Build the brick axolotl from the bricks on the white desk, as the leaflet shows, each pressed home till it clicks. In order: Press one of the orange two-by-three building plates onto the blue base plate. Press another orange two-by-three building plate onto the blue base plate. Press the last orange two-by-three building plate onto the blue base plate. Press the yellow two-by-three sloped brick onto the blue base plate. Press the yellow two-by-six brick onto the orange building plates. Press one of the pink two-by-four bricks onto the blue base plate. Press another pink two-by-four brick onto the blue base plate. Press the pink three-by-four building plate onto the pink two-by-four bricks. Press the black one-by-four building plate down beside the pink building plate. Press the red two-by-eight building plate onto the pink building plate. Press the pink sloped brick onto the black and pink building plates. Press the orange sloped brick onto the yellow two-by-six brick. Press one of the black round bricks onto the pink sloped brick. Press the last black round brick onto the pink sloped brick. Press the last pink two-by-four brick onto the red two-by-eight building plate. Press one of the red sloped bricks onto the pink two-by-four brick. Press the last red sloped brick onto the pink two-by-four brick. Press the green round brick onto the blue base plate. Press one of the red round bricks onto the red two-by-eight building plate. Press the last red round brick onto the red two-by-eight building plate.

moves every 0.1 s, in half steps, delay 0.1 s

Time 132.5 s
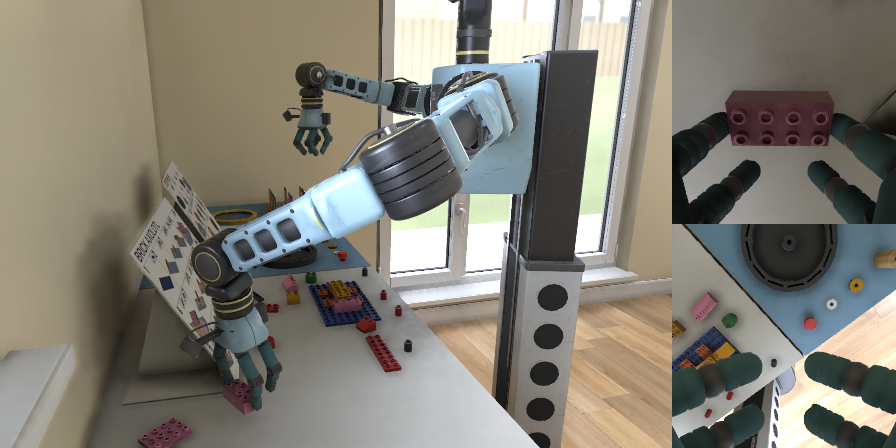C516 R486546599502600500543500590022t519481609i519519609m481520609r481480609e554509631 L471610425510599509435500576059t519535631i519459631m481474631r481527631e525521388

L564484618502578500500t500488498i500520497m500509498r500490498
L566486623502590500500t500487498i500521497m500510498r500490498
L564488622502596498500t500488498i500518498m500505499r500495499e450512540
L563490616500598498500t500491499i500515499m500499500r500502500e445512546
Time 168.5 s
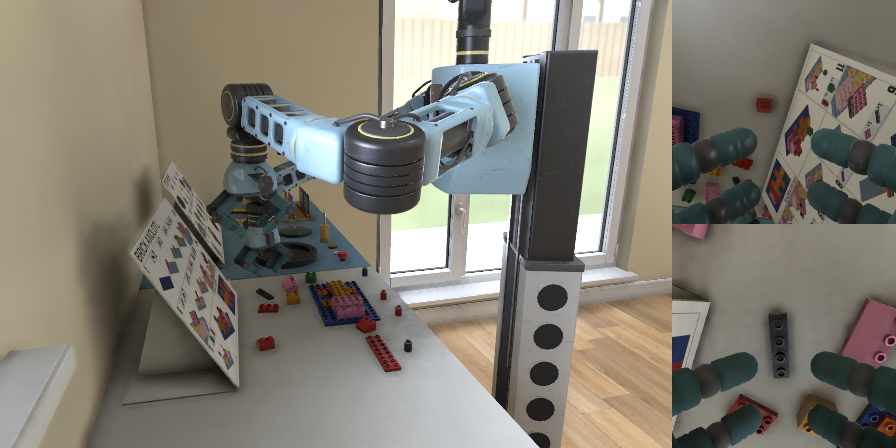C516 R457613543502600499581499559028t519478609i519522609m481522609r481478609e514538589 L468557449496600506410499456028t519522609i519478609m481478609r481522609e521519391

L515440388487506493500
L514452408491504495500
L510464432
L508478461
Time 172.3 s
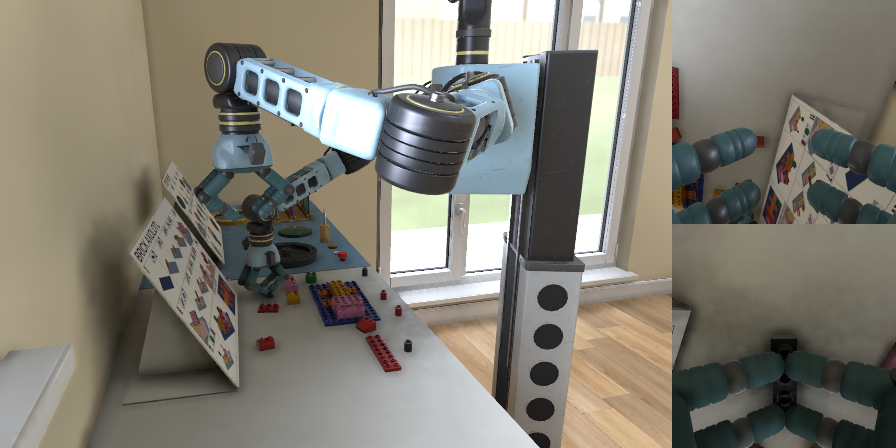C516 R456623542501600499578500563000t519492609i519508610m481508609r481493609e515541584 L470547430500600500409500458028t519522609i519478609m481478609r481522609e529513386

R502468500
R502470502
R502478502
Rt500505496i500492493m500493495r500506495
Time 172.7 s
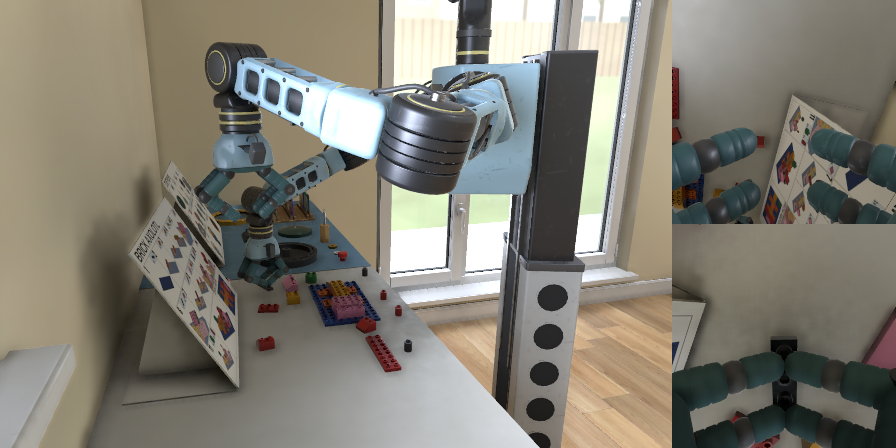C516 R456618542501600498578501563000t519492609i519508610m481507609r481494609e514540586 L470547430500600500409500458028t519522609i519478609m481478609r481522609e529513386

hold
hold
hold
R508492497
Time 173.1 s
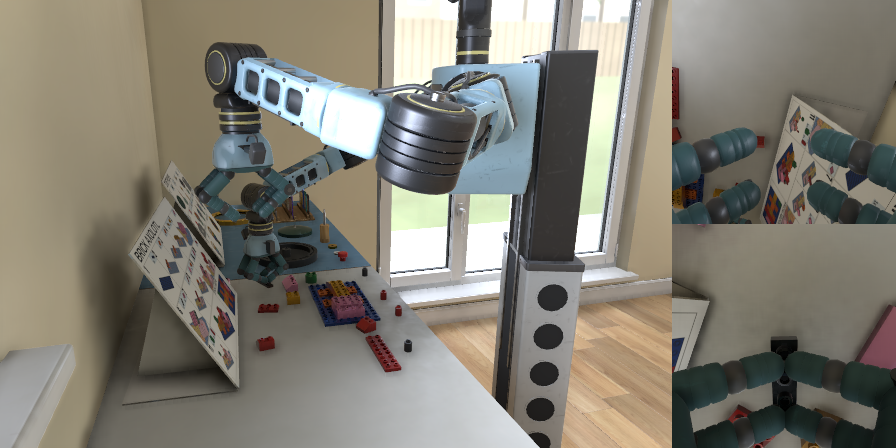C516 R456617542501600499578500563000t519492609i519508609m481507609r481494609e514539587 L470547430500600500409500458028t519522609i519478609m481478609r481522609e529513386

R515486492500496500500
R530482484500490500500
R543482475500484500500
R556484465500474498500
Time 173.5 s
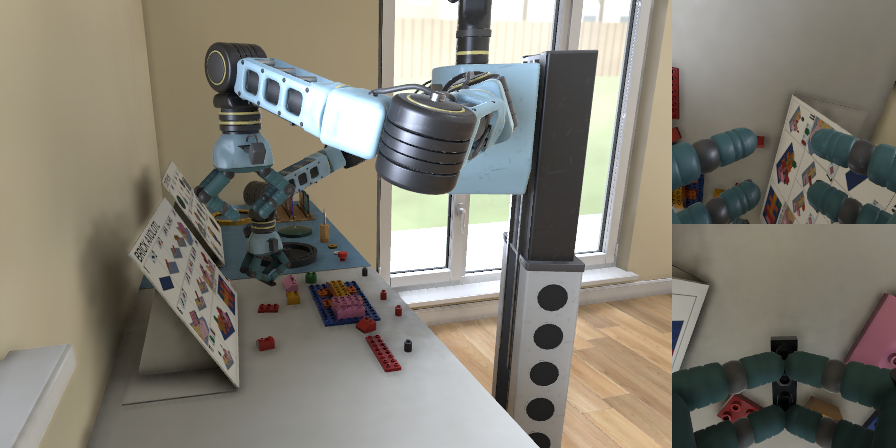C516 R460615540501600499575500566000t519492609i519508609m481507609r481494609e515539589 L470547430500600500409500458028t519522609i519478609m481478609r481522609e529513386

R567484456500464498500i500491492m500492494r500508494
R577484449500452498500t500506495i500490491m500491493r500509493
R584486444500444498500t500507495i500489491m500490492
R590486442500438498500
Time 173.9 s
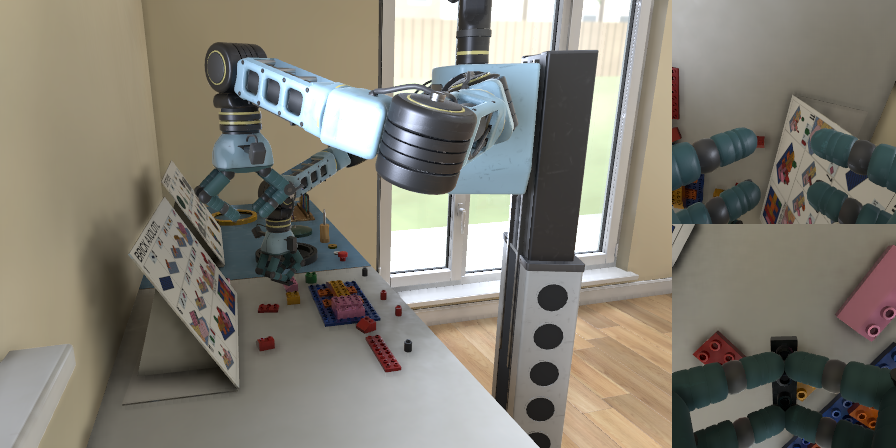C516 R472613532501600499557500582000t519492609i519508609m481507609r481494609e516539591 L470547430500600500409500458028t519522609i519478609m481478609r481522609e529513386

R592486441500436498500
R592486443498434498500i500489490e493492495
R592486443500434498500
R592484443500434498500
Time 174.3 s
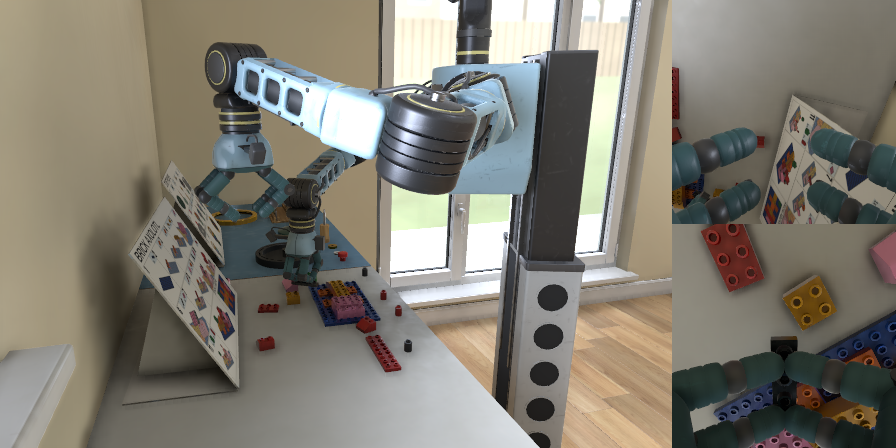C516 R486610522501600500523500597000t519493609i519508609m481507609r481494609e515538590 L470547430500600500409500458028t519522609i519478609m481478609r481522609e529513386

R594484441500438498500
R590486443500444498500
R582490446498452498500
R571498454500464500500
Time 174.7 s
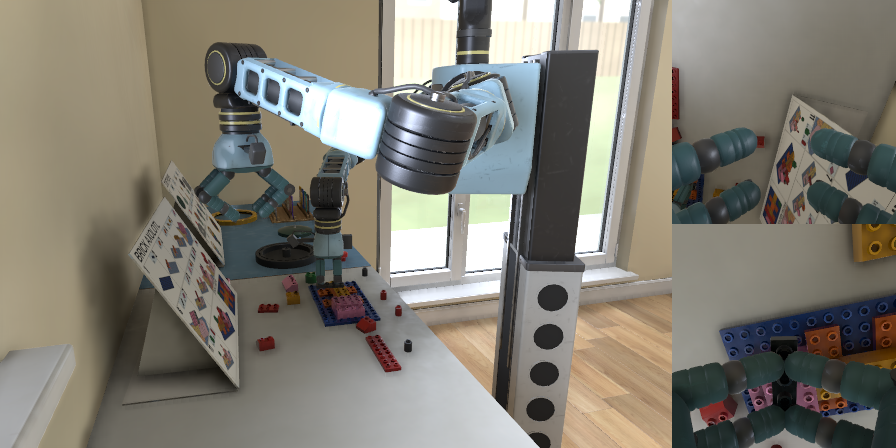C516 R501608512502600500490500599000t519492609i519508609m481507609r481494609e513538586 L470547430500600500409500458028t519522609i519478609m481478609r481522609e529513386

R558508461500474500500
R541518471500484500500
R524524483
R511532491
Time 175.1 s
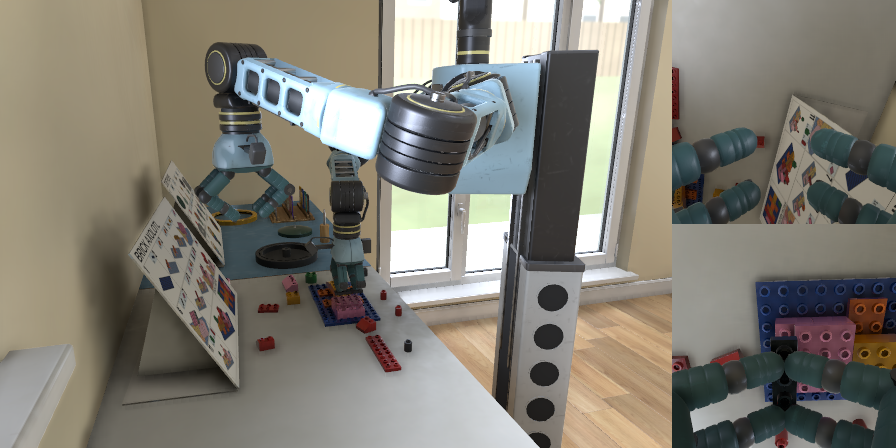C516 R509610507502600501478499598000t519492609i519508609m481507609r481494609e513540581 L470547430500600500409500458028t519522609i519478609m481478609r481522609e529513386

R504536498
R502534502
R500524502
R500514502
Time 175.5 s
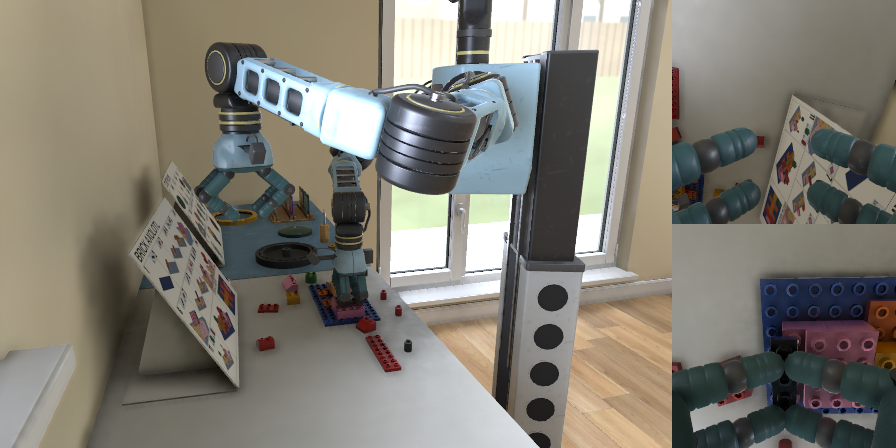C516 R509616506502600501478500597000t519492609i519508609m481507609r481494609e514542580 L470547430500600500409500458028t519522609i519478609m481478609r481522609e529513386

R502506502
hold
hold
hold
R503502506499500506500
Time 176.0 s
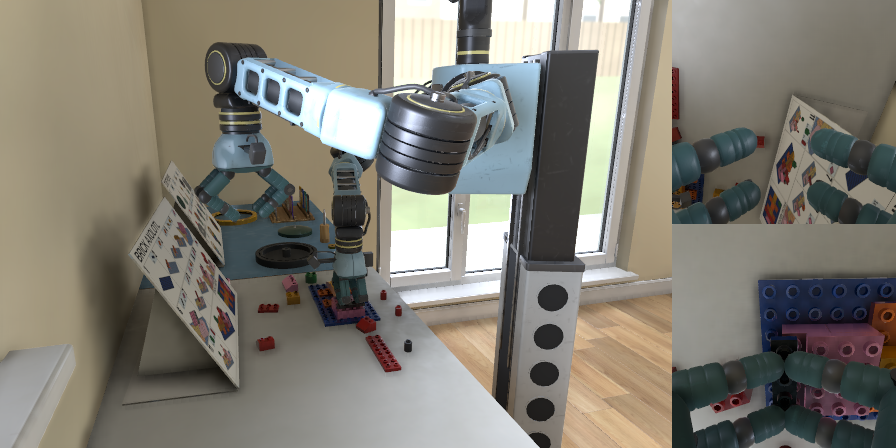C516 R509617506502600501478500598000t519492609i519508609m481507609r481494609e514543580 L470547430500600500409500458028t519522609i519478609m481478609r481522609e529513386

R503504510497500510500
R503506510
R503508508
R505506506
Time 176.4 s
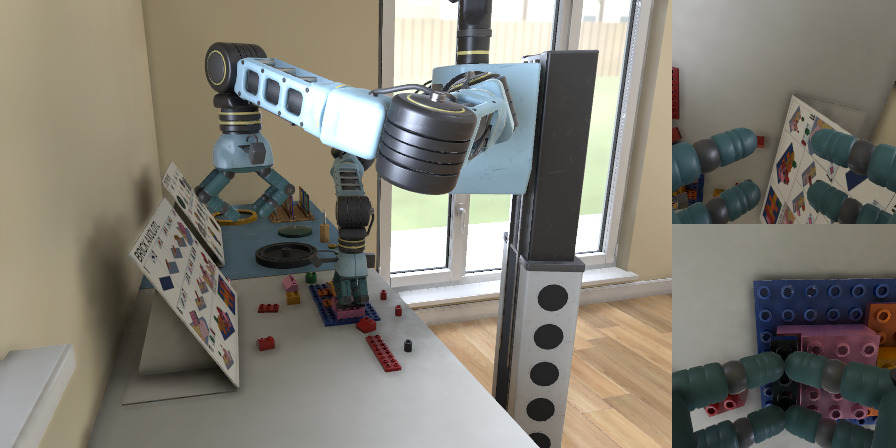C516 R509618508497600499478500598000t519492609i519508609m481507609r481494609e515543581 L470547430500600500409500458028t519522609i519478609m481478609r481522609e529513386

R503504506
R503504508
R499502508
R499502506
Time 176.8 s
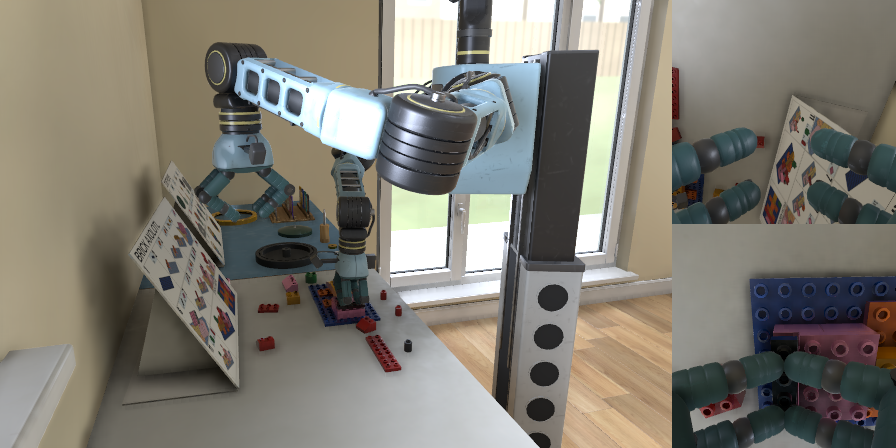C516 R509618508498600499478500598000t519492609i519508609m481507608r481493609e515543582 L470547430500600500409500458028t519522609i519478609m481478609r481522609e529513386

R498502502
R500502500
R502502498
R502504500
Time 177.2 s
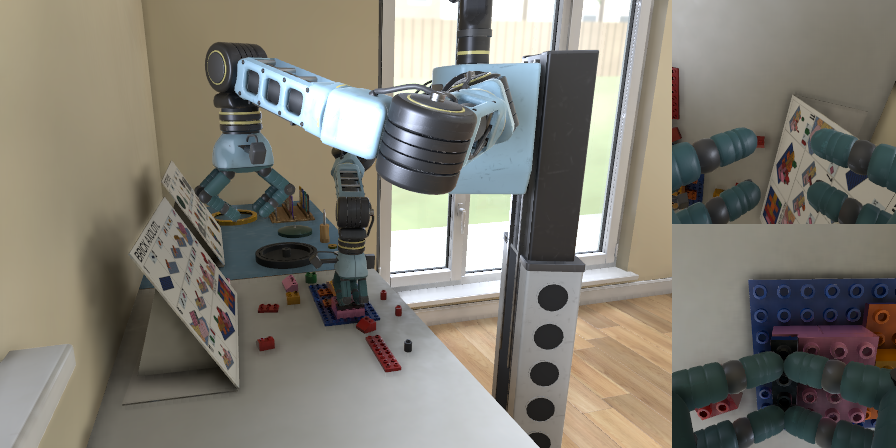C516 R509618508497600500478500597000t519492609i519508609m481507608r481493609e515543582 L470547430500600500409500458028t519522609i519478609m481478609r481522609e529513386

R502508502
R502514502
R502518504t500507493m500492494
R502520504
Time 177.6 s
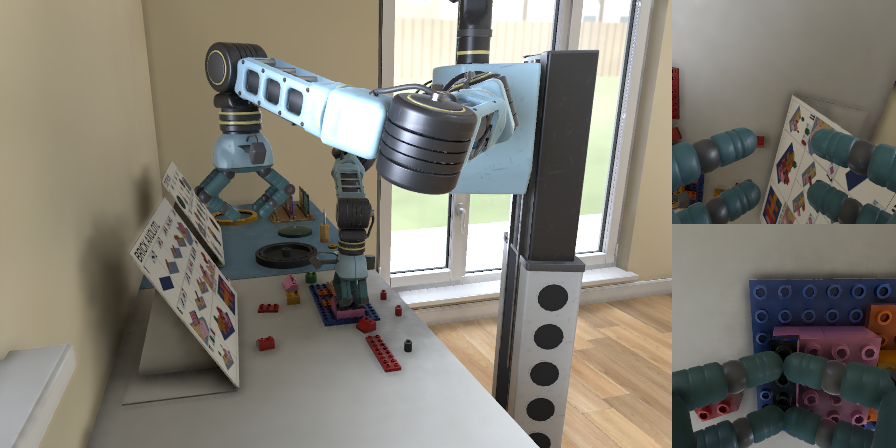C516 R509619508497600499478500597000t519492610i519508608m481506607r481493609e515543582 L471547430500600500409500458028t519522609i519478609m481478609r481522609e529513386

R502522504
R502522504t500507495i500490494m500491495r500511492
hold
R502510502
